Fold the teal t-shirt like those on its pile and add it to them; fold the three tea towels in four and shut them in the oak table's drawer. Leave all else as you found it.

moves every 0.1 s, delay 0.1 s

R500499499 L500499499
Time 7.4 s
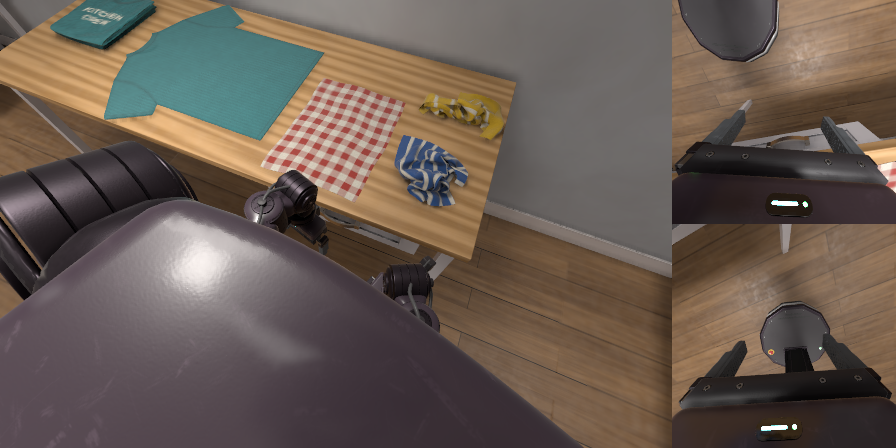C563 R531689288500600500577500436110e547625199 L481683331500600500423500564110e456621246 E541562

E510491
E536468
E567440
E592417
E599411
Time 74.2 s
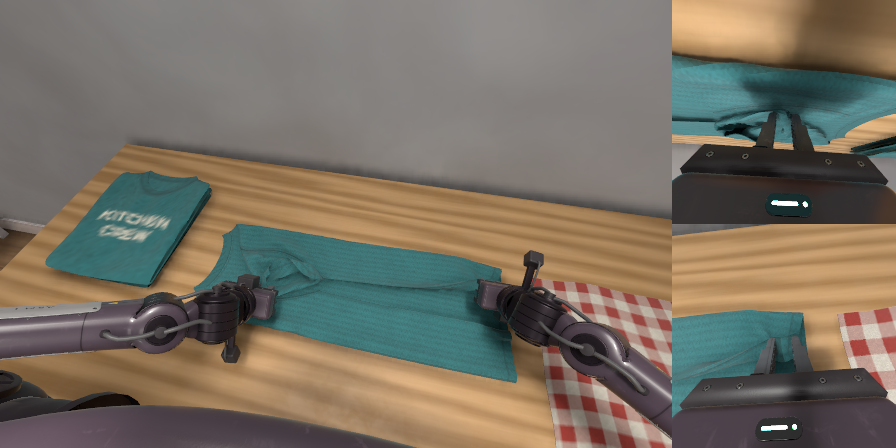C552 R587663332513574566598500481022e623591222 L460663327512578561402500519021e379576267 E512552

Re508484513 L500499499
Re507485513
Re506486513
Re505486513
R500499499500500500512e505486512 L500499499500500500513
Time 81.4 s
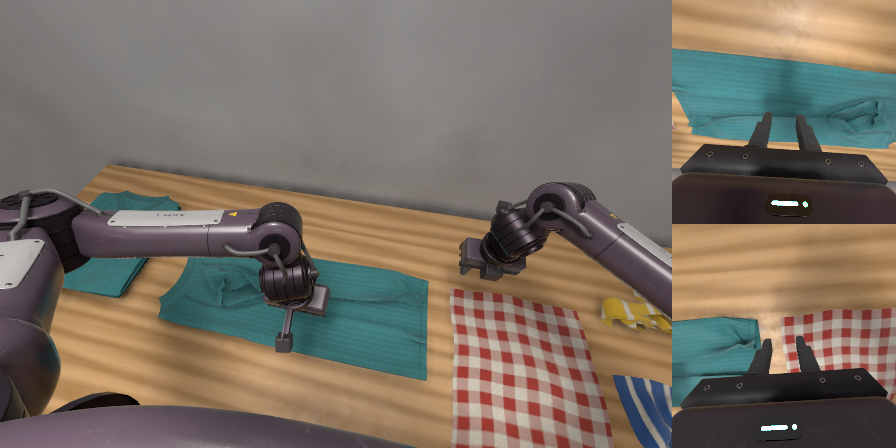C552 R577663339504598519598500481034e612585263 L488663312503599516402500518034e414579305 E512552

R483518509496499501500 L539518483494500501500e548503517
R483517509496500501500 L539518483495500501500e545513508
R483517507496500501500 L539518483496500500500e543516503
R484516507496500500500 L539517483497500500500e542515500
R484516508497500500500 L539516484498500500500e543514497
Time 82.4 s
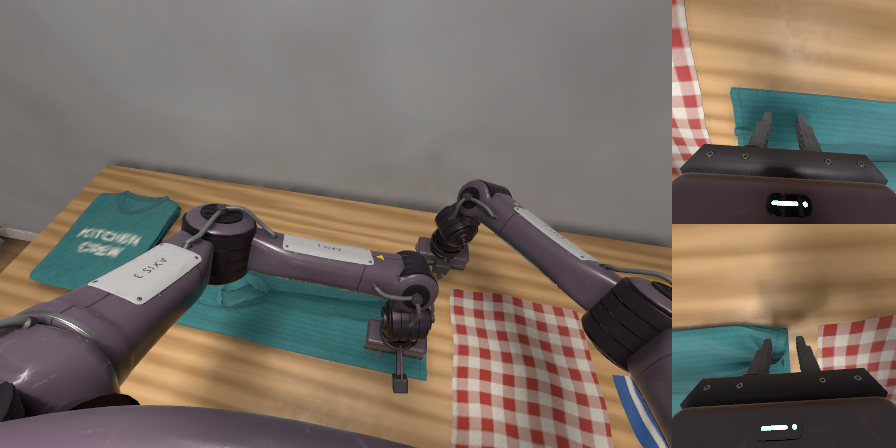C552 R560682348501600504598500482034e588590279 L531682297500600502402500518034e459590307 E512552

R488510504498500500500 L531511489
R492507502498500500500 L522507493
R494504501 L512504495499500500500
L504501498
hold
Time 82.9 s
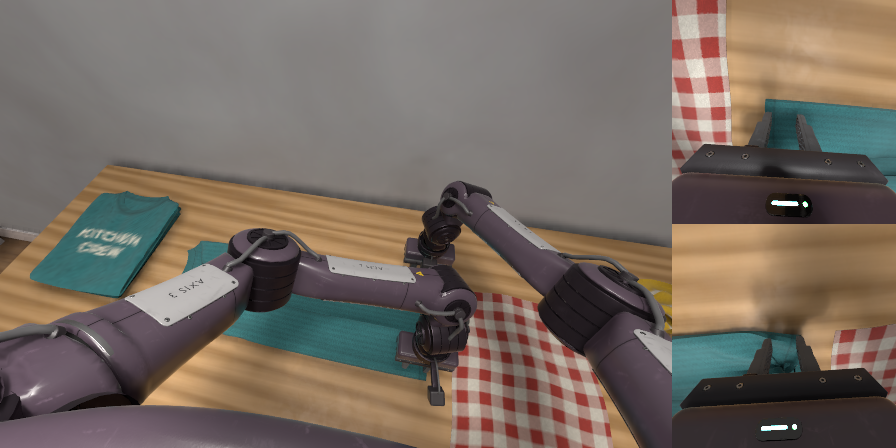C552 R555687350500600500598500482034e576590284 L545687293499600500402499518034e475594299 E512552

L499499500
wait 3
L498500499
R498498497
hold
L498499500
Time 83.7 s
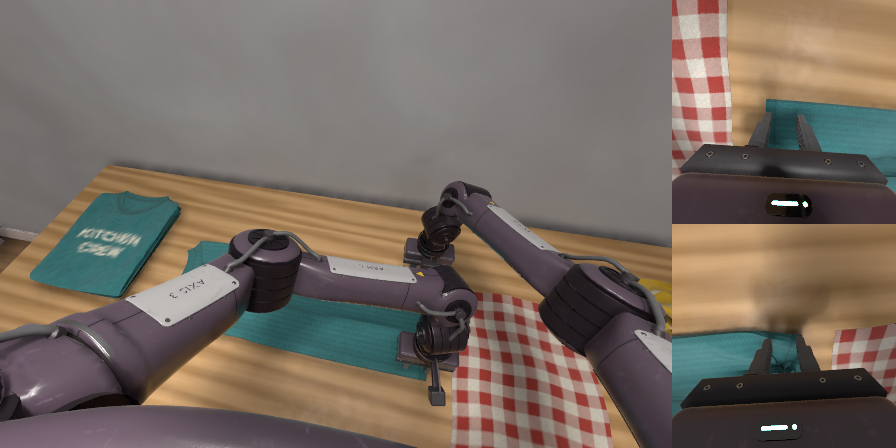C552 R555687350500600501598500482034e577590284 L545687293500600500402500518034e475594299 E512552

hold
hold
R501506496 L501506497
R502513494499501500500 L502512496500501499500
R503515492 L503515495
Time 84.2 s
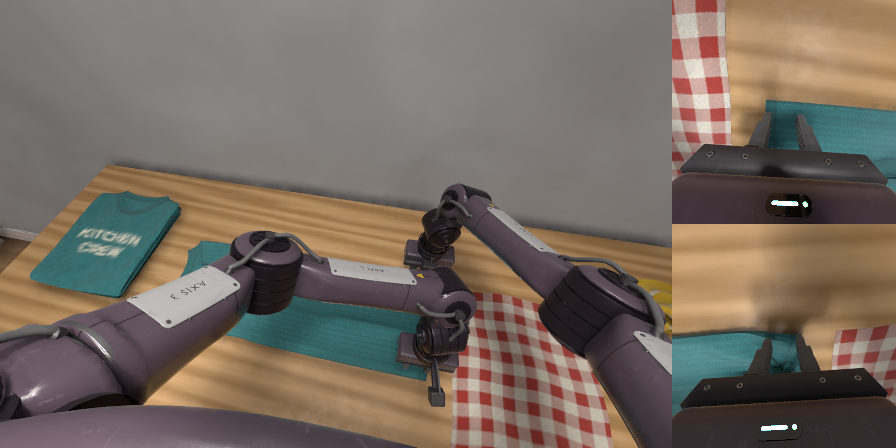C552 R556690349500600500598500482034e577591283 L545690293500600500402500518034e476594298 E512552

R502512494 L502513496
R501507495 L501507497
R499502497 L499502498
hold
hold
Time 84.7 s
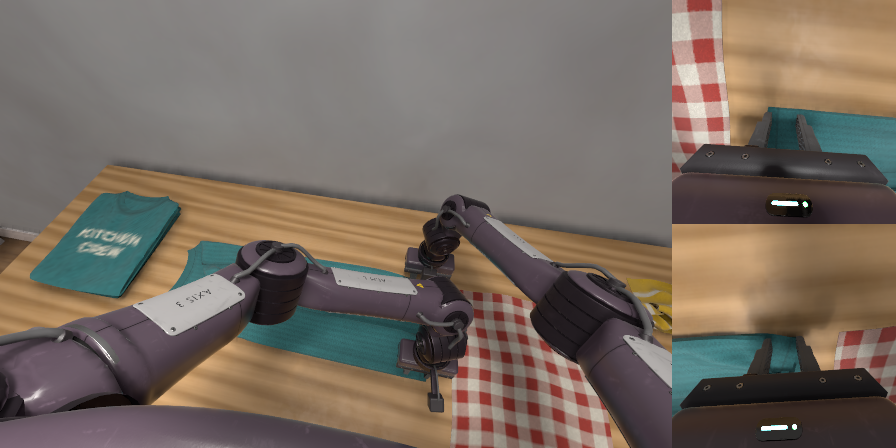C552 R557694348500600499598500481034e575593283 L546694292500600500402500519034e477596296 E512552

hold
L499500499
R499500498 L499501499
R499501498 L499501499
R499502498 L499501499
L499502499
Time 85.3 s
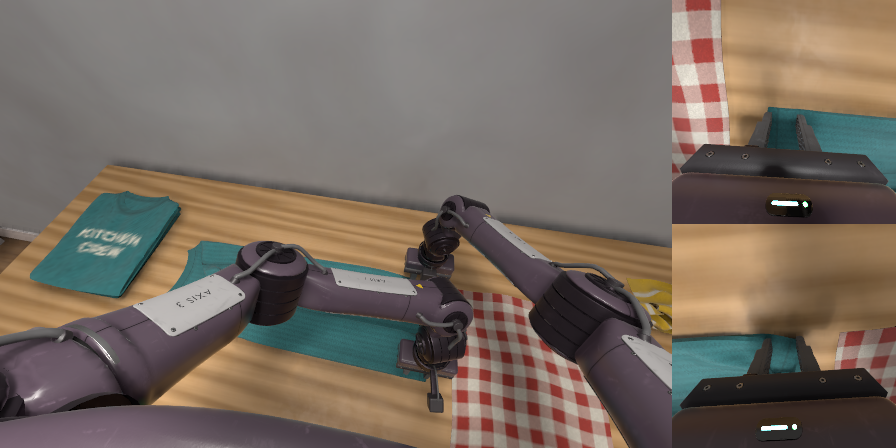C552 R557695348500600500598500481034e574593283 L546695292500600500402500519034e477597296 E512552

hold
hold
R499502498 L499502499
R499502498500500500497 L498502499500500500497
hold
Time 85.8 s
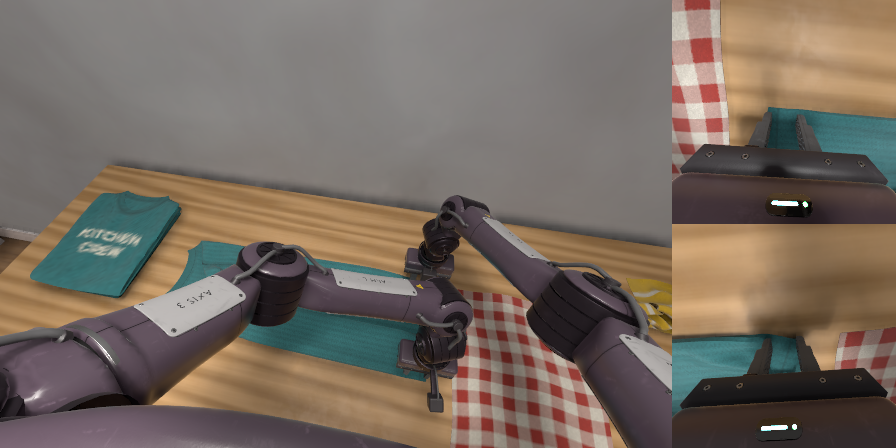C552 R557695348500600499598500481034e574593284 L546695292501600500402501519034e477597296 E512552

R498501498 L498502500500500500497
L498502500500500500497
R499502498
hold
R499502498500500500495 L498502500500499500494
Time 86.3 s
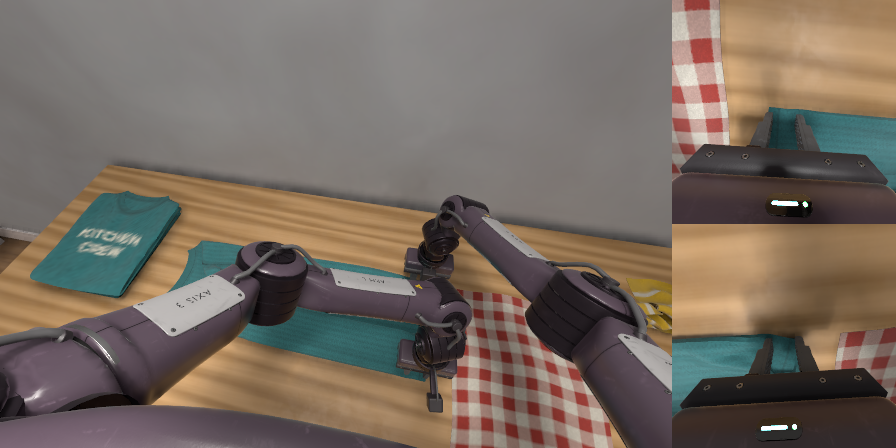C552 R557695348500600499598500481031e573593284 L546695292501600500402501519031e477597296 E512552

R498502498 L497502500
R497502498500500500495 L496502500500500501496
R497501498 L496503500
R497502498500500500495 L496503500500500500495
R496502498 L495502500
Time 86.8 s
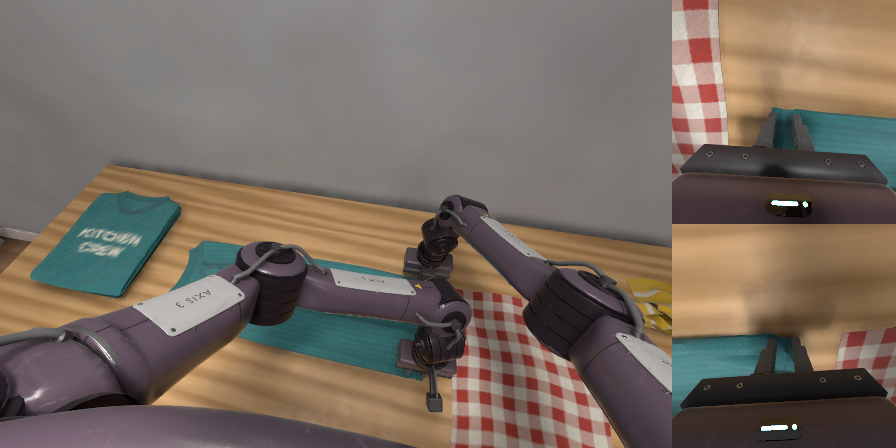C552 R556695348500600499598500481022e573593284 L546695292501600500402501519022e477597296 E512552

R496502498500500500495 L495502501500500500495
R496502498 L495502501
R497501498500500500496 L496502500500500501496
R496502498 L496503500
R497502498501500501497 L496502500500500500497
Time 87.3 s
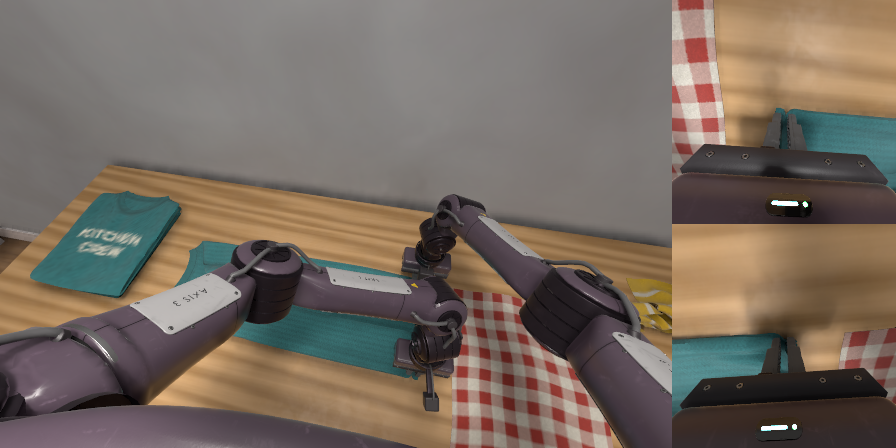C552 R555695348500600499598500481009e572593284 L545695293501600500402501519009e476597297 E512552

R496502498 L495502500
R496502498500500500500 L495503500
L495502500
R496501498 L495502501
hold
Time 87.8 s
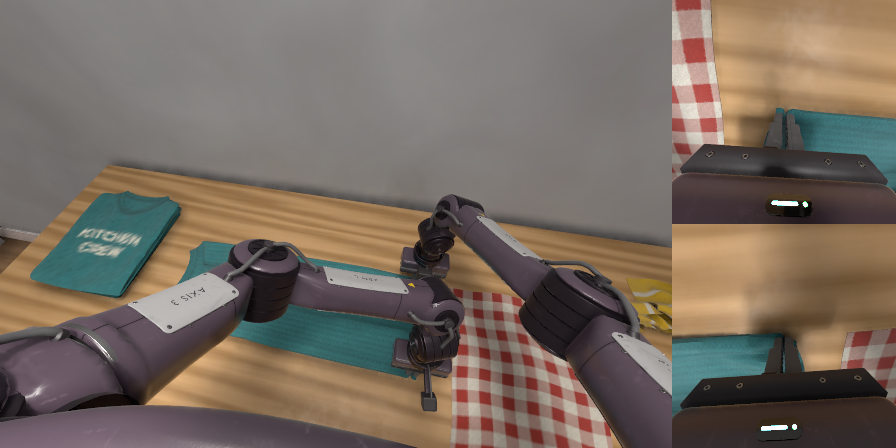C552 R554695349500600500598500481003e571593284 L543695293501600500402501519004e474597297 E512552

R497502498
hold
hold
hold
R496498498 L495499500
R494493499 L493494501
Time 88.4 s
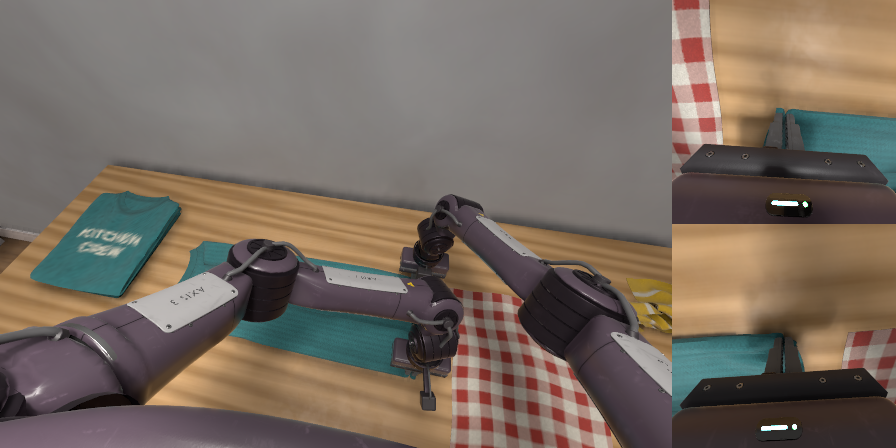C552 R554695349500600500598500481003e571593284 L543695293501600500402501519004e474597298 E512552

R491485500 L491485502500499501500
R488476500501501499500 L488477501500499500500
R486470500503501498500 L486471501500500497500
R484466501504500497500 L484467502499500494500
R483465502503500497500 L484466502498500492500
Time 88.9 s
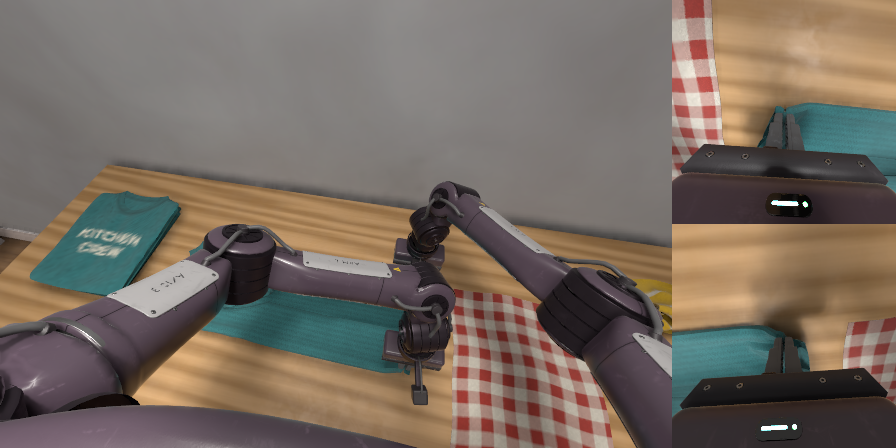C552 R548684349502600503598499481003e576591283 L537684293504600500402504518004e466595302 E512552

R483466502503500496500 L484466502498500491500e463489514
R483467502504500496500 L483467502499500491500
R483467502505500497500 L483467503500500491500
R483467502505500497500e496483510 L483467502500500491500
R483468502504500496500e493477513 L483469502500500491500
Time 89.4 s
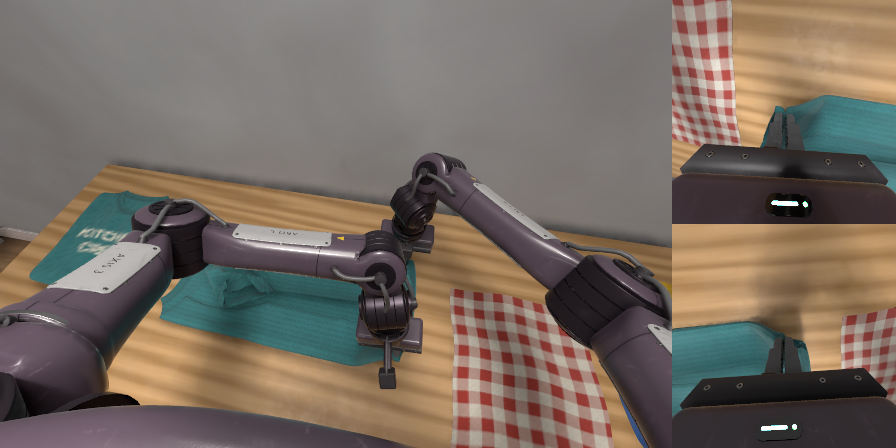C552 R539665351508599511598494480003e578587285 L529665295521598498404521518004e444590308 E512552

R484470502504500497500e493473514 L484472502500500492500
R485475501503499498500e494473512 L486476502500500493500
R491483501502499498500e494481508 L491483501500500495500
R495490499502500499500e494488506 L495490499500500497500
R499495499 L498495499
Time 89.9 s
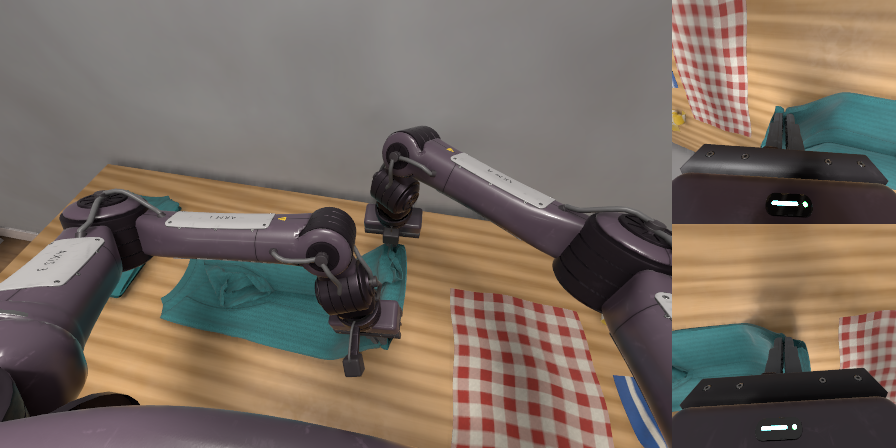C552 R532652352513598517598490480003e577574291 L522652296534594499408534518004e426585307 E512552

R501498499500500500500
hold
hold
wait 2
L501500498
L502500498
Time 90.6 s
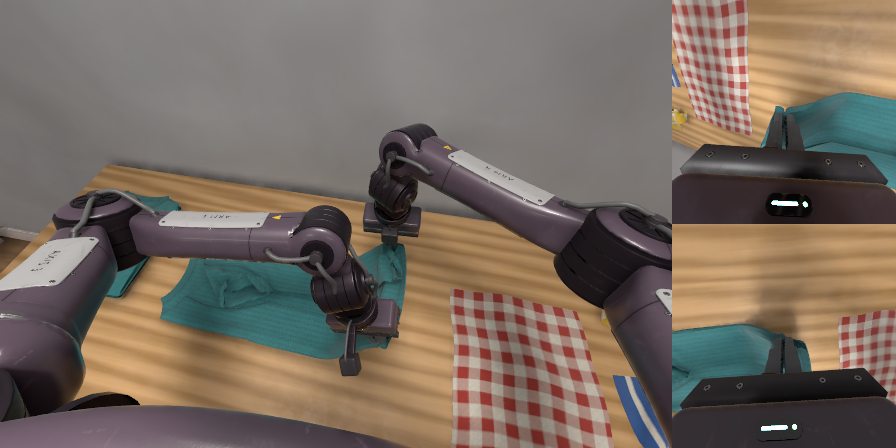C552 R532652352513598517598490480003e576573291 L521651296534594499408534518004e425585307 E512552

hold
hold
hold
B500502500
B500507500
B500515500
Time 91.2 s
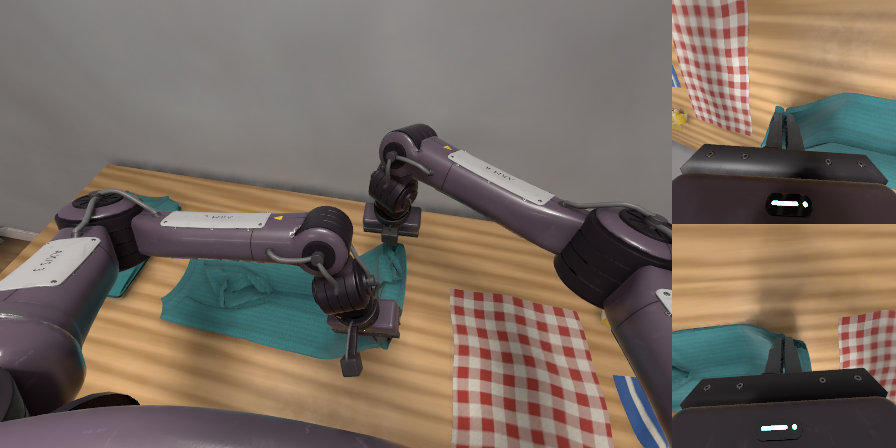C552 R532652352513598517598490480003e575573292 L521652296534594499408533518004e424585307 E512552

B500523500
B500530500
B500537500
B500543500
B500548500
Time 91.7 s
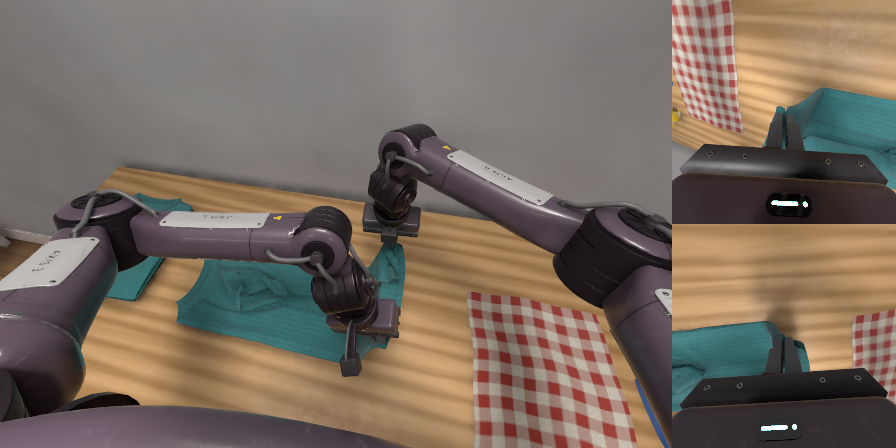C552 R531652352513598517598490480003e573573292 L521652296534594499408533518004e422585307 E512552

B500552500
B500556500
B500559500
B500560500
B500561500
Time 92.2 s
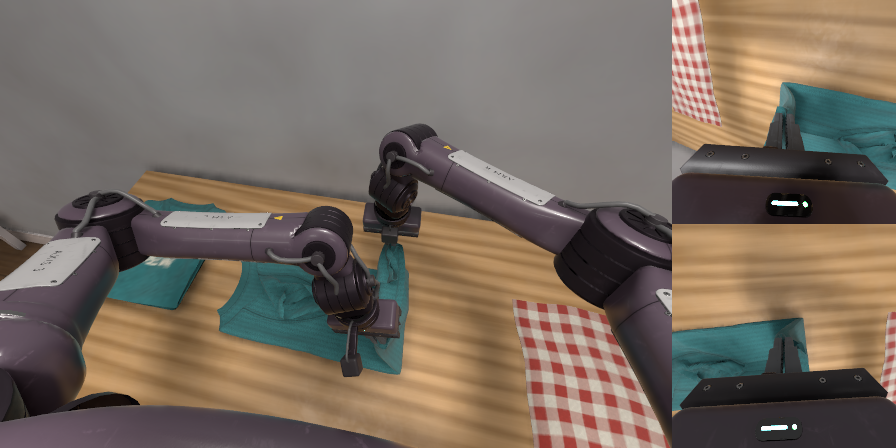C552 R532652352513598517598490480003e572573292 L521652296534594499408533518004e421585308 E512552

B500560500
B500559500
B500556500
B500553500
B500549500
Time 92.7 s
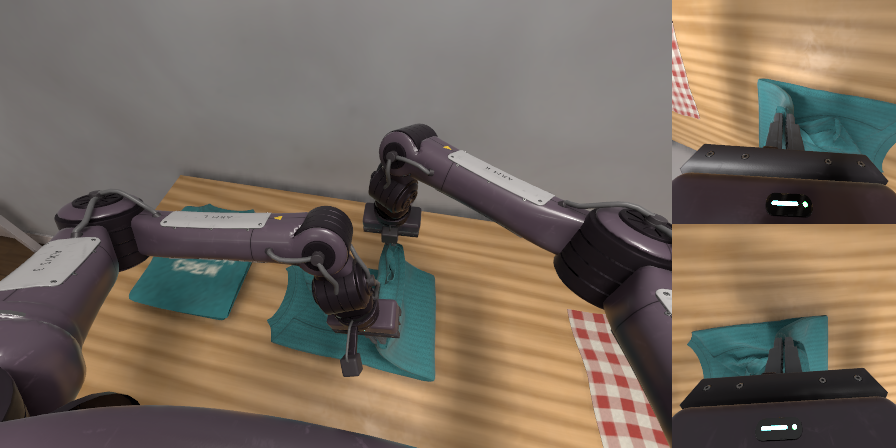C552 R532652352513598517598490480003e574573292 L522652296534594499408534518004e423585307 E512552

B500544500
B500537500
B500530500
B500524500
B500516500
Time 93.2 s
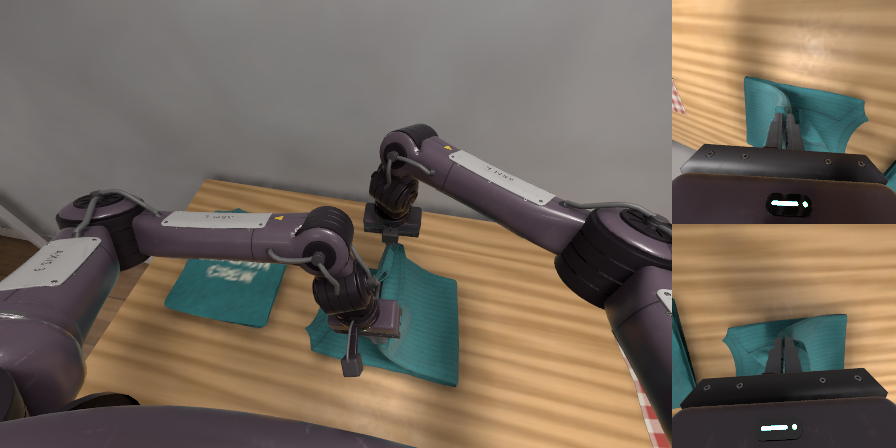C552 R533652352514598517598490480003e578573291 L522652296534594499408534518004e427585307 E512552

B501508500
hold
hold
hold
hold
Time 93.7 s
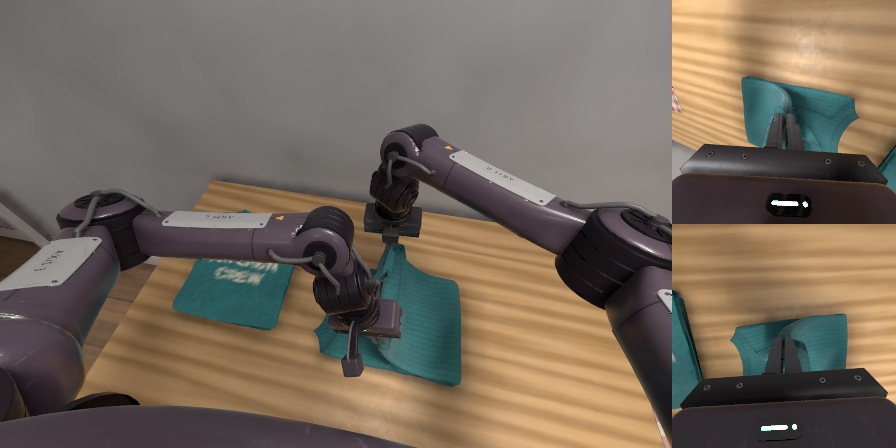C552 R532652352513598517598490480003e576573291 L522652296534594499408534518004e426585307 E512552

hold
hold
hold
hold
hold
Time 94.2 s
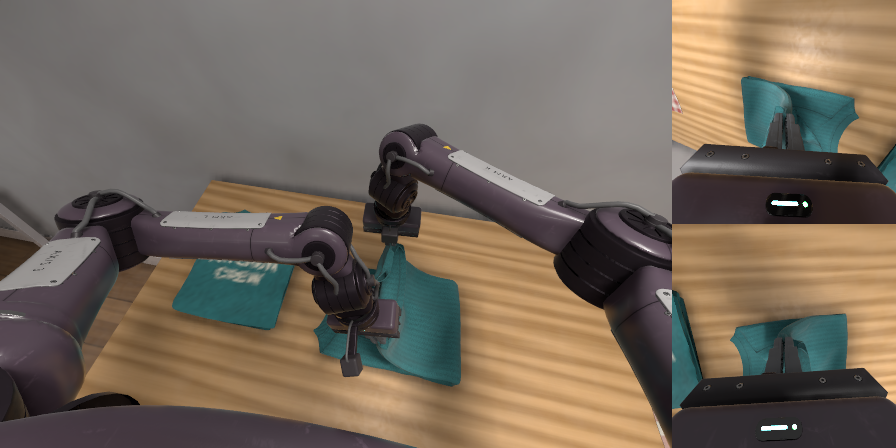C552 R532652352513598517598490480003e576573291 L521652296534594499408534518004e425585307 E512552

hold
hold
R498502499 L498502499
R497506499501500500500e496497502 L496506500500500501500
R494512499502500501500e495499502 L494512501500500502500
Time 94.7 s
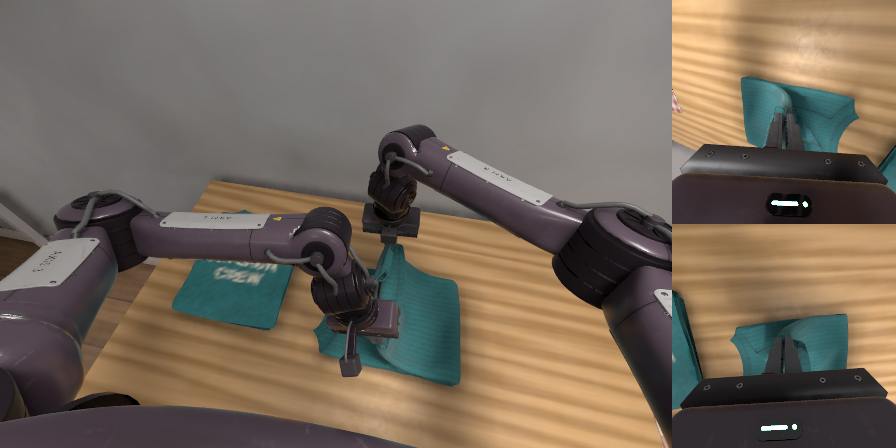C552 R531653352513598517598490480003e576574291 L521653296534594499407533518004e425585307 E512552

R490517501502499501500e492503501 L491518502500500502500
R487522501503499501500 L488522503500500503500
R486524502504500501500 L486524503500500504500
R485525501503499502500 L485525503500500504500
R485524502503499502500 L485526502500500504500
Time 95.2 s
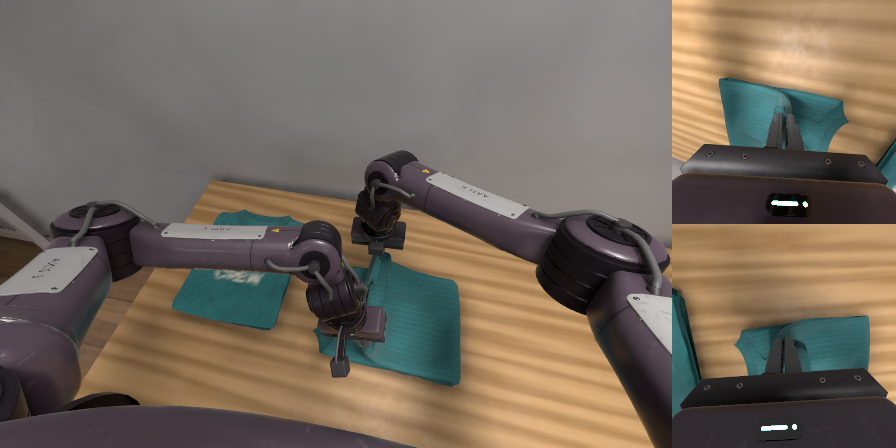C552 R524666353511597523598494481003e571578291 L514665299527596498405527518004e422588304 E512552

R485525502504499502500 L484525501500500505500
R483525501504499502500 L484524503500500506500
R483524502504500502500 L483524503500500507500
R483523502504500502500 L483524502500500508500e506502501
R484523501504499502500 L484524502501500508500
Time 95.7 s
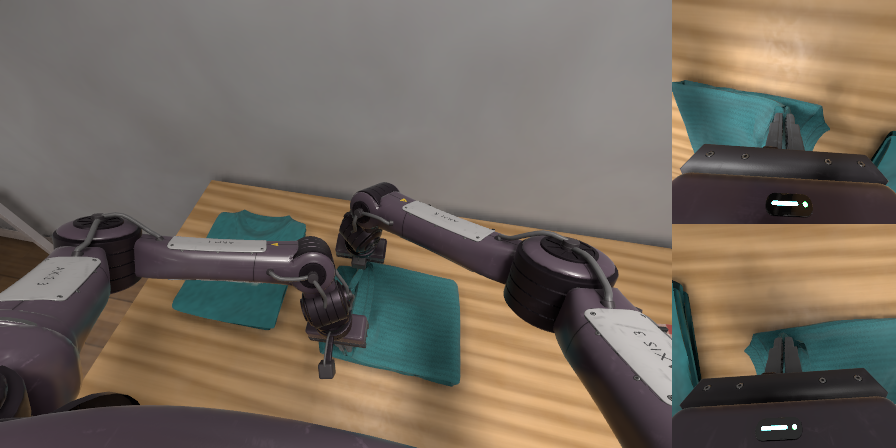C552 R515680355507595529598498481003e563585289 L504680300515599498403516518004e422591302 E512552

R485522502 L485524502501500508500
R487520501503500501500 L487523501501500509500
R489517500503500500500 L489519501502500508500
R494511500502500500500 L492513500502500506500
R496506499 L496508500501500503500
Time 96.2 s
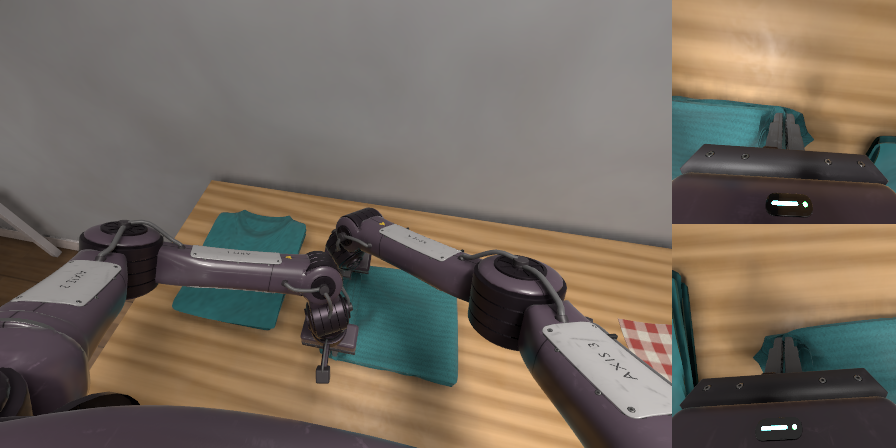C552 R508691357506594533598500482003e553590287 L498691301501600500402501518004e428595302 E512552

L498504500500500502500
R500500499
hold
hold
hold
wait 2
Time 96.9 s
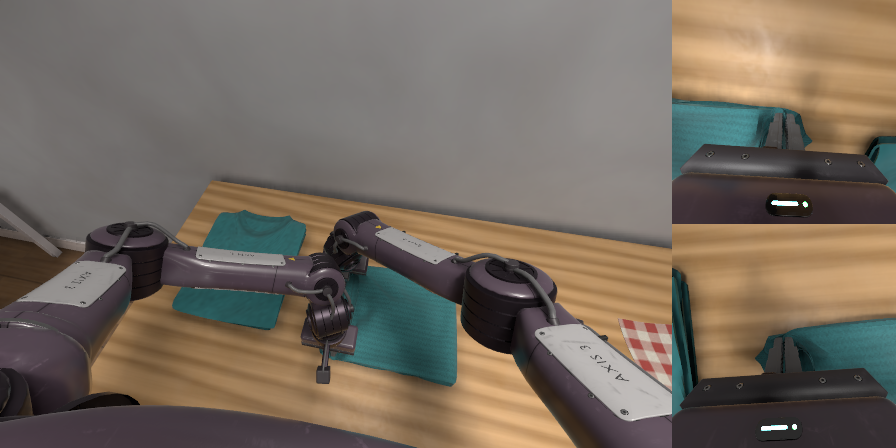C552 R507691357506594534598500482003e552591286 L497692302500600500402500518004e428595302 E512552

R502500499
hold
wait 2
R500499499500500500508 L499500499500500500506
R499499499500500500516 L498499499500500500514
R497499499501500501500 L497499499
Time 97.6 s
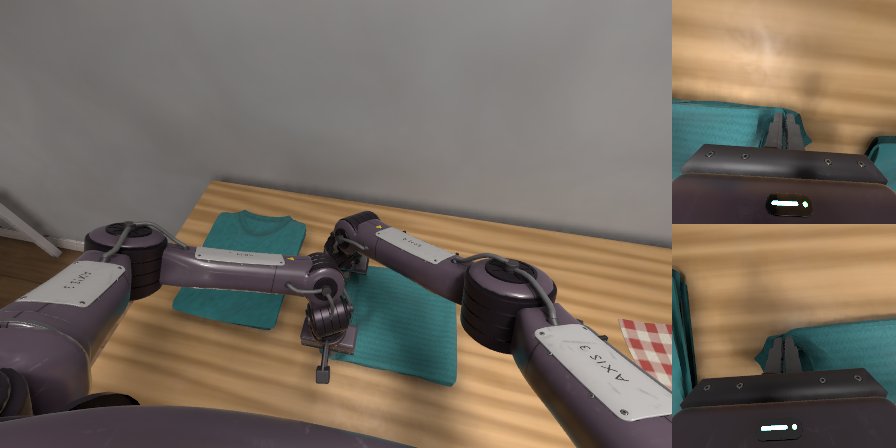C552 R507692357506594533598500482003e551591286 L497692302501600500402501518004e428595302 E512552

R496499499502500502521 L496500500500500501519
R496500499502499503500 L494500500
R495500500502499504506 L494499500501500500512
R493499500502499505500 L493500500
R493499500502499505500 L493500500
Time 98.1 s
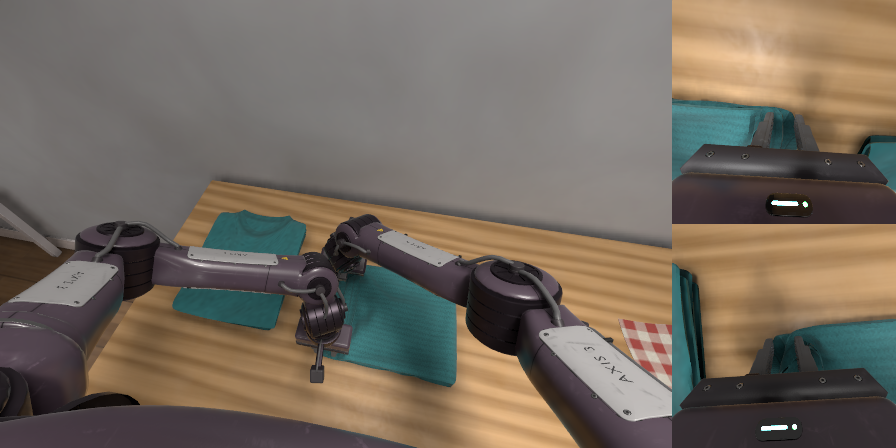C552 R504692357500593537598507483030e554592286 L494692302500600501402500518029e425594301 E512552

R493500500502499505500 L492500501
R492500500502499505500 L491499501
R492499500502499505500 L491499501
R492499501502499505500 L491500501e495495501
R492499501502499505500 L490500501
